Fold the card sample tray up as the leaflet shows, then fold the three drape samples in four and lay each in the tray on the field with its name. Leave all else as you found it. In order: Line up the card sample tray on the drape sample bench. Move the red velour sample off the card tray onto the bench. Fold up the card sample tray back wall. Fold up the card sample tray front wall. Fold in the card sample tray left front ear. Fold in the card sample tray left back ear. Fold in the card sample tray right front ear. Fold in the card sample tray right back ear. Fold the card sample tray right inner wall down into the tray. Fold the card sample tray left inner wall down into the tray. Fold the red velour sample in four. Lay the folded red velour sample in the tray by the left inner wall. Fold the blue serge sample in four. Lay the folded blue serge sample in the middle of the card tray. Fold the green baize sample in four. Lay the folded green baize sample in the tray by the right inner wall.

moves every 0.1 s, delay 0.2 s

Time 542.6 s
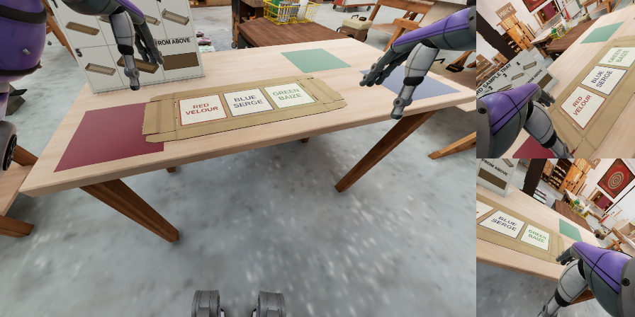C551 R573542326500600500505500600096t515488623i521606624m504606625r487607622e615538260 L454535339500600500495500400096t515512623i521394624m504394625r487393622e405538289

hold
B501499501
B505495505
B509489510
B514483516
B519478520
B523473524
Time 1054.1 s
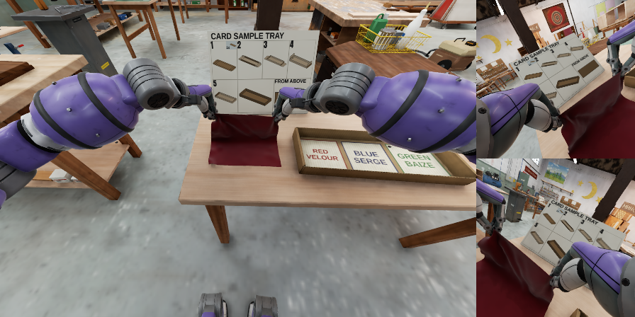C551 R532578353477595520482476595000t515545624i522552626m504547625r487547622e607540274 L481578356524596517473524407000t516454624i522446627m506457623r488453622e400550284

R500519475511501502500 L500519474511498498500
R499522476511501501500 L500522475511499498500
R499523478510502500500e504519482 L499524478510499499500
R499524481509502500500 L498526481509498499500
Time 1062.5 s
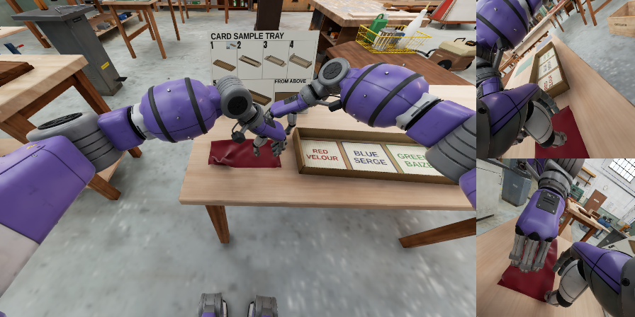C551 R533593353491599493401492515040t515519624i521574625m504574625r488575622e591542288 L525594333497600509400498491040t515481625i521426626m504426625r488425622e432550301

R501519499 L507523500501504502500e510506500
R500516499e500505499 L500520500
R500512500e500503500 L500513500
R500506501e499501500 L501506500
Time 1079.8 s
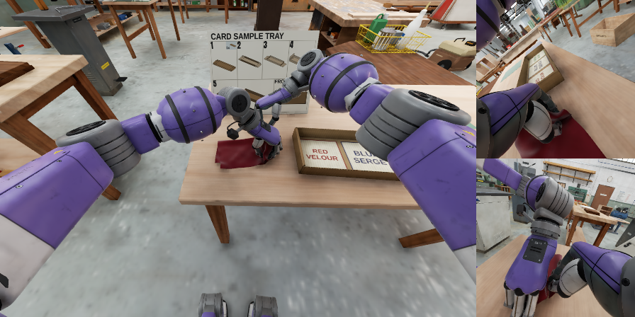C551 R522589353488593464401493514000t515536624i521548625m506548625r488547622e565540300 L524604339499600502400499505012t516462620i521436623m504433624r488432621e438555302

Lm500502500r500504500
Lt500503501i500499501
hold
Lm500501501
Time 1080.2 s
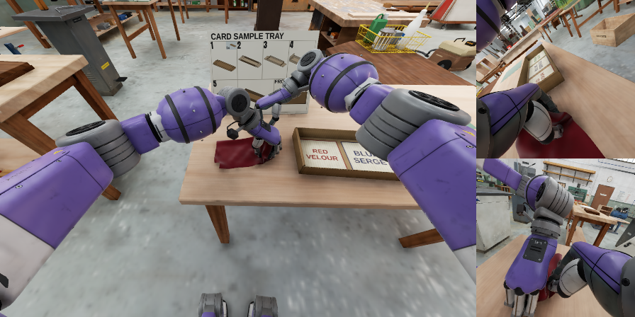C551 R522589353488593464401493514000t515536624i521548625m506548625r488547622e565540300 L524604339500600502400499505017t515468623i521436624m504435624r488438621e438555302

L499502500t500498500i500501500m500502500
L498502500t501488497i500506499m500505499r499501500
L496503500t503477492i500512496m500508497
L495502500499500500500t503475489i500514495m500509497r500502500
L495502500t502482492i499511496m500507498r500503500
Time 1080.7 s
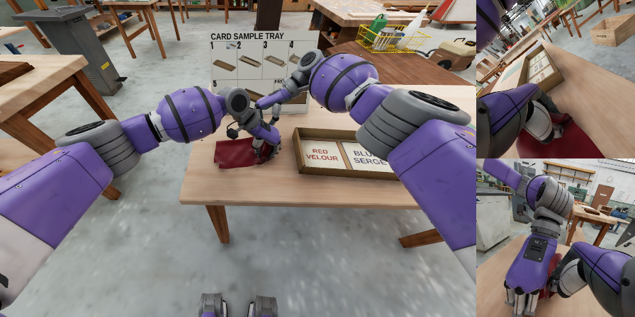C551 R522589353488593464401493514000t515536624i521548625m506548625r488547622e565540300 L523604339499600502400499505008t516462622i521440624m504439624r487439621e438555301

Lt502482492i499512496
Lm501507498r500503500
Lt502481491i500514496m501508498r500503500
Li500514495
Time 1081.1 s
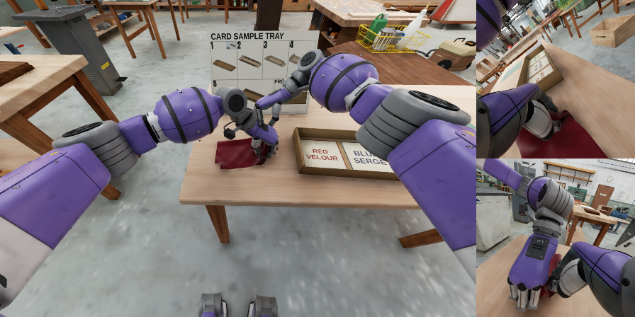C551 R522589353488593464401493514000t515536624i521548625m506548625r488547622e565540300 L522604339500600502400500505000t516457621i520442623m504442624r487442621e437555301

Lt502479490i499515495m500509497r500502500
Li499515494r500502500
Lt502478489
Lt502477489i499516494m501509496r500502500
Li499516494
hold
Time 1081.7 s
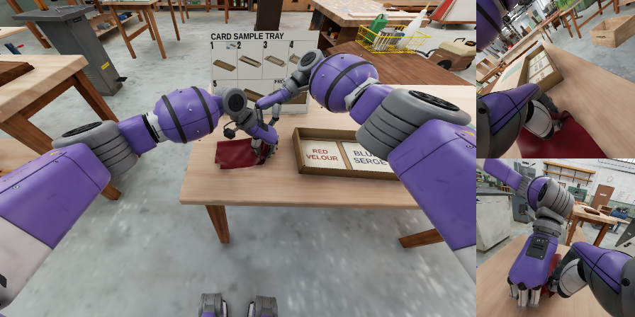C551 R522589353488593464401493514000t515536624i521548625m506548625r488547622e565540300 L522604339500600502400500505000t516458621i520442624m504444625r487447621e437555301

Li500517493r500501500
R500500501501500500500 L499499499501500501500
R500500500503500500500 L498493498m500510496
R500500500504500499500 L498488498502500500500
R499500500505501499500 L499486498t502476488
R499500500505501500500 L499486498502500500500r500501500
